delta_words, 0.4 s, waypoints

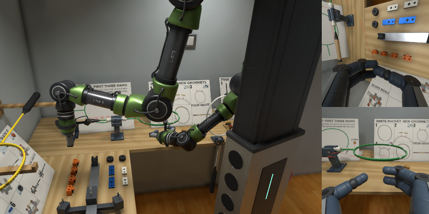R 21 650 1121, -19 24 95, 97 -10 22, 29, tips 0 -23 130, 12 22 131, -12 22 131. L -344 551 863, -6 87 48, 11 49 -87, 0, tips 0 4 128, 12 -4 131, -12 -4 131. Base. Camera 1561, 1 42 91, 100 -3 0

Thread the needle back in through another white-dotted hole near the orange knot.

R right 0 tipaway 0 open 1t500500499i500500499m500500499 L down 1 near 1 tipaway 0t500497498i500502499m500502499 B500500500
